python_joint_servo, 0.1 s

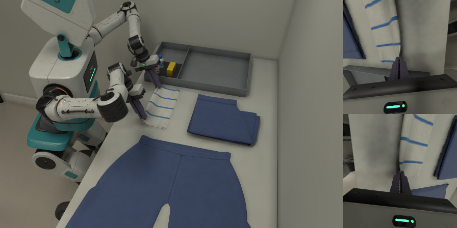R joints 113 24 -100 130 -95 87 28, 374 -81 28, 39 -8 -92, 90 -20 39, 4. L joints 109 50 -99 132 -100 77 -20, 425 152 28, 39 -9 -92, -89 21 -40, 3. Torso joints 194. Base. Camera 540 -1089 1009, -3 72 -69, 100 4 1
right.servo_j([1.976, 0.419, -1.743, 2.273, -1.650, 1.518, 0.487])
right.gripper.move(0.004)
left.servo_j([1.894, 0.874, -1.735, 2.295, -1.743, 1.351, -0.344])
left.gripper.move(0.003)
torso.move(0.194)
base.move(0.000, 0.000, 0.000)

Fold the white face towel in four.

right.servo_j([1.972, 0.400, -1.751, 2.305, -1.676, 1.521, 0.532])
right.gripper.move(0.006)
left.servo_j([1.884, 0.900, -1.744, 2.354, -1.797, 1.343, -0.301])
left.gripper.move(0.005)
